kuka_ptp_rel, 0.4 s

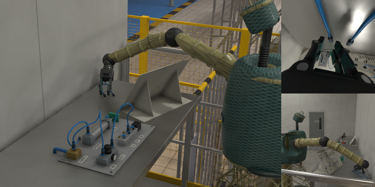R joints 111 48 18 53 13 -86 56, 825 -572 38, 3 82 -57, -100 3 0, 34. Torso joints 639. Base. Camera 526 1764 1036, 3 -92 -40, -100 -5 3

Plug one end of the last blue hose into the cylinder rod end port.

PTP_REL {A1 -0.89, A2 -0.15, A3 0.23, A4 -0.57, A5 0.32, A6 -0.14, A7 -0.38}
